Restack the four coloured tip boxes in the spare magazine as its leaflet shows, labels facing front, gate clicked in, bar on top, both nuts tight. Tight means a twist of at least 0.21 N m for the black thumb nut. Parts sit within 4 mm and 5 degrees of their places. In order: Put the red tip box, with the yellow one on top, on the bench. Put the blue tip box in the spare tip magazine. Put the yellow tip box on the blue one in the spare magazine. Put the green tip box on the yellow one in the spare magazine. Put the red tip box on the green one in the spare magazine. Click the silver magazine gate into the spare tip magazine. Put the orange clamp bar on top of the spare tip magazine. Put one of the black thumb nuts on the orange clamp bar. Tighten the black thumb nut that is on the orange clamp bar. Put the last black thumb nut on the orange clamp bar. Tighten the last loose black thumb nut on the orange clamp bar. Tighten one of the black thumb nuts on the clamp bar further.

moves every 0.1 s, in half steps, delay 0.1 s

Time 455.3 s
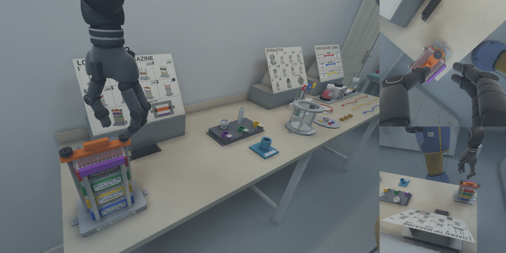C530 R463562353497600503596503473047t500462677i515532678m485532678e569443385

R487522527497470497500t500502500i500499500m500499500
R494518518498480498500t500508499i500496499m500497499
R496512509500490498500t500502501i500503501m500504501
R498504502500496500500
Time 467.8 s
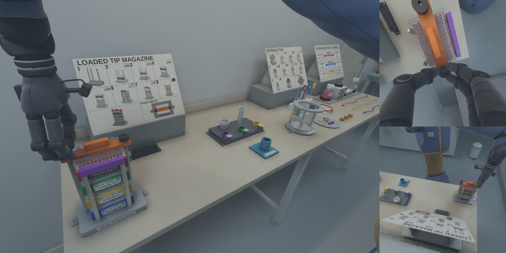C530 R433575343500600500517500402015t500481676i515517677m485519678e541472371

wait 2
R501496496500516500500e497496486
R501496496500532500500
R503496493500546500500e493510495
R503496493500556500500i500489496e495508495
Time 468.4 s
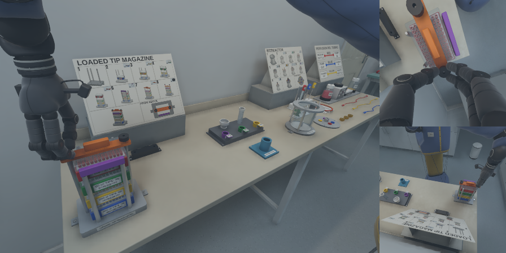C530 R433574343500600500507500400015t500481676i515517677m485519678e541471370

R503496493500562500500e496504493
R503496493500560500500
R501496494500538500500
R499496496500516500500i500492497m500481493
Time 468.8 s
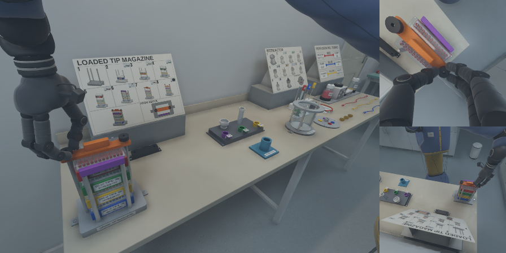C530 R433574343500600500467500405015t500480676i515515677m485520678e541471371

R499496496
hold
R497496497500502500500t500520491i500495497
R499496496500506500500e496502493
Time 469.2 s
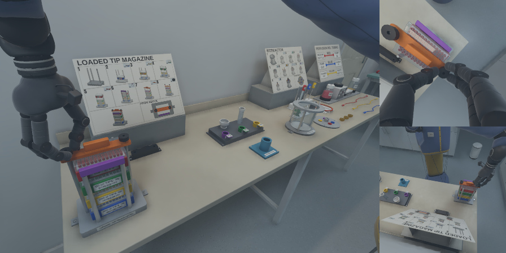C530 R433574343500600500461500408014t500480676i515514677m485520678e540472371

R499496496500510502500e498498492
R499496496500512502500
R499496496500514500500e498500490
R499496496500514500500
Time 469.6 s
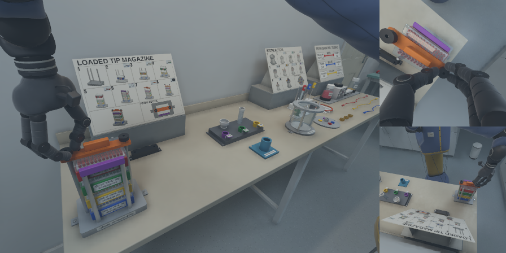C530 R433575343499600500455500411014t500481676i515513676m485520678e541471371

R499496496500512500500
hold
hold
R498494498500502500500t500515494i500497499m500485494
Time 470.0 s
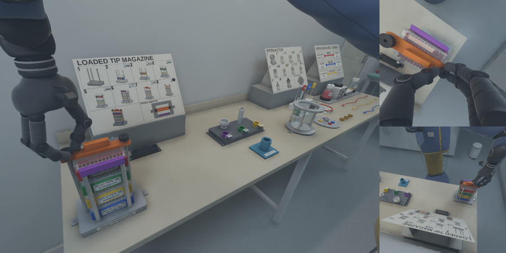C530 R433575343500600500450500414013t500481676i515513676m485520678e541470371

R496492501t500505498i500499499m500495498
R496494501t500499500i500501500m500501500
R496496501500500500500t500498500i500502500m500502500
R496496501500494500500t500497500i500503500m500503500
R496496501500482502500t500496500i500505500m500503500
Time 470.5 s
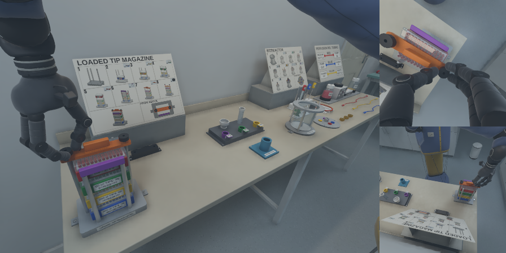C530 R433574343500600500449500414017t500479676i515514676m485523679e541471370

R494496501500454502500t500494500i500511501m500505500
R496496501500426500500i500512501m500503499e503482477
R498498498500412500500i500511501
R499496496500414502500i500505501
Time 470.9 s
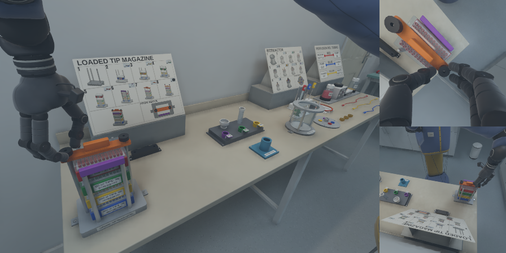C530 R432574343500600500486500401031t500473676i515526677m485527678e542466367

R502498498500446502500i500500501
R502496500500480500500i500497500
hold
Rm500499500
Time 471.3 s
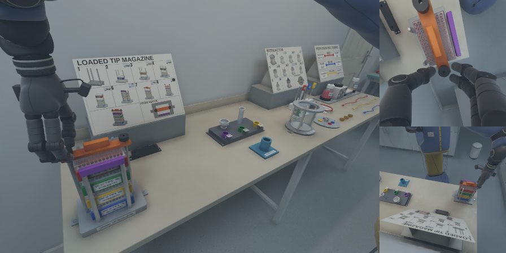C530 R432574343500600500519500402033t500472676i515528678m485527678e543464365

Rt500503500i500496500m500497500
Rt500504500i500495500m500496500
Rm500496500
Rt500504500i500495500m500496500
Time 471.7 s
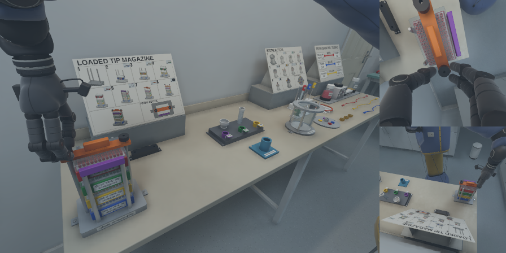C530 R432574343500600500519500402026t500475676i515523678m485524678e543464365

Rt500504500i500495500m500496500
Rt500504500i500500501m500496500
Rt500499501i500501500m500496501
Rt500499500m500496500
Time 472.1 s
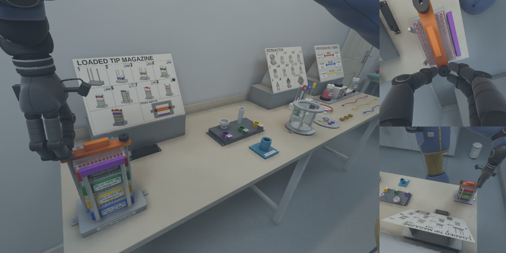C530 R432574343500600500519500402020t500478676i515521679m485520678e543464365

Rt500504499i500495498m500498499
Rt500511496i500490497m500494497
R502498500500502500500
R502498498500510500500t500510496i500490497m500493497
R502498498500520500500t500512496i500489497m500491497
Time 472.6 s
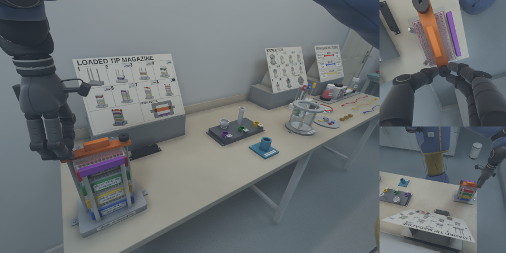C530 R432574343500600500517500402017t500480676i515520678m485519678e543464365

R502498498500524500500t500513495i500488496
R502498498500526500500i500489496m500491497
R502498498502526500500
R502498498502526500500t500514494i500488496m500489496
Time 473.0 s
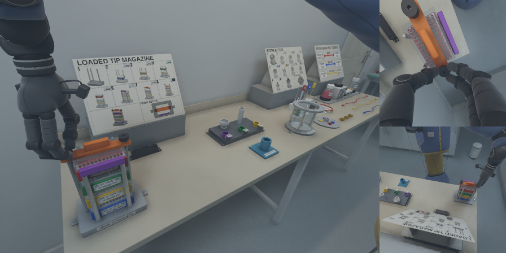C530 R432574343500600500500500400016t500481676i515519678m485518677e542466367

R502498498500526500500t500516493i500487495m500487495e496510499
R502498498500524500500t500518492i500486495m500486494
R502496498500520500500
R502496498500514500500m500485494
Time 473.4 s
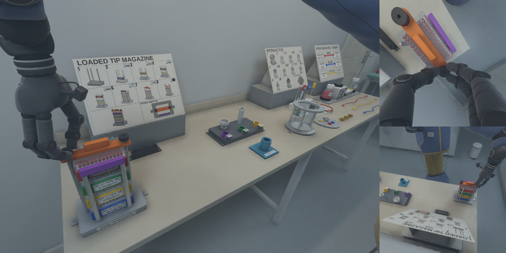C530 R433574343500600500483500401015t500481676i515518677m485519677e542467367

R502498498500500500500
hold
hold
hold
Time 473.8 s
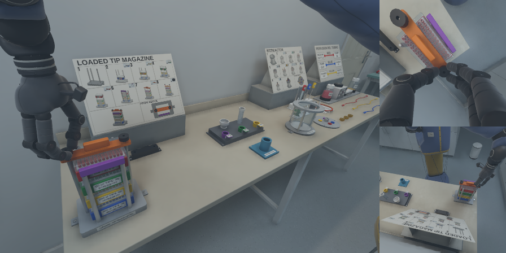C530 R433574343500600500483500402015t500481676i515518678m485519678e542467368

hold
Rt500517493i500488496m500485495
R502496498t500508497i500494498m500493498
R502494498t500499500i500501500m500500501
Rt500498500i500502500m500501500
R502492498t500498500i500503500m500502500
Rt500497500i500503500m500503499
R502492498t500499499i500501499m500501499
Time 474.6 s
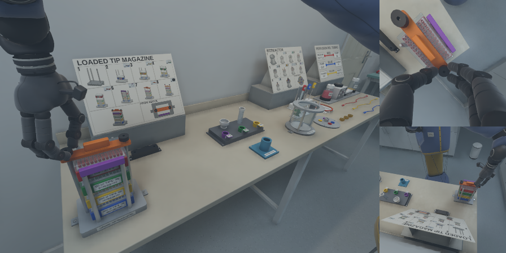C530 R433573343500600500482500402022t500478676i515521678m485522678e542467367

R502484498t500493500i500508500m500507500
R502472498t500496500i500505500m500504500
R505452493t500490501i500511501m500510501
R508434488t500495500i500505500m500504500
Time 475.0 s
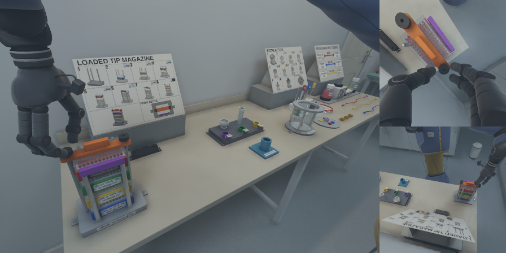C530 R433570343500600500482500402032t500472676i515527678m485527678e543466367

R515422476t500488500i500511500m500511500
R521424465t500496500i500503500m500504500
R524430458t500490500i500510500m500511500
R524442460t500496500i500504500m500504500
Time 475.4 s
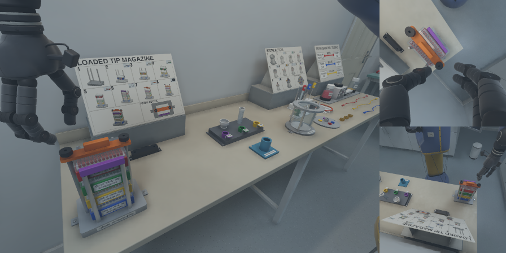C530 R436553337500600500482500402052t500462676i515536678m485537678e547456362

R520458469t500489500i500512500m500512500e511478475
R514472479t500489500i500511500m500511500
hold
R503494495i500505500
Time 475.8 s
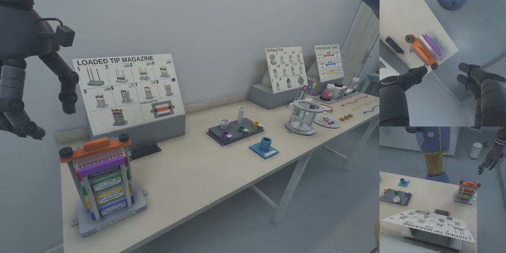C530 R439547333500600500482500402074t500451676i515547678m485548678e550452359

hold
hold
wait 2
R503498495
hold
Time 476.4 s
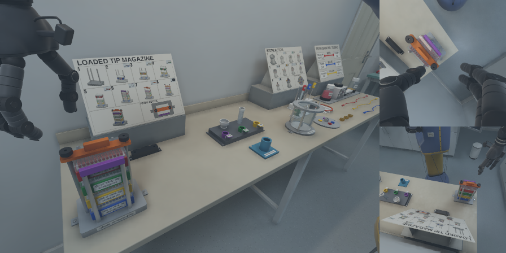C530 R439547332500600500482500402079t500448676i515550678m485550678e550452358

hold
hold
hold
hold
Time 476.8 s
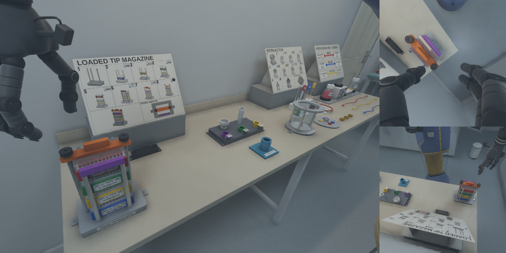C530 R439547332500600500482500402079t500448676i515550678m485550678e550452358

hold
hold
hold
hold
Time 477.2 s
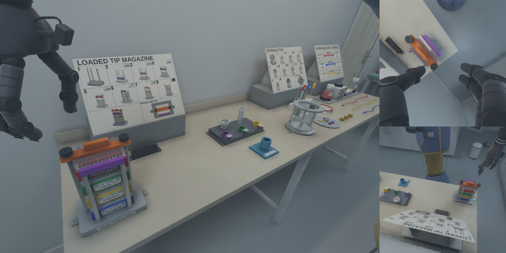C530 R439547332500600500482500402079t500448676i515550678m485550678e550452358

done
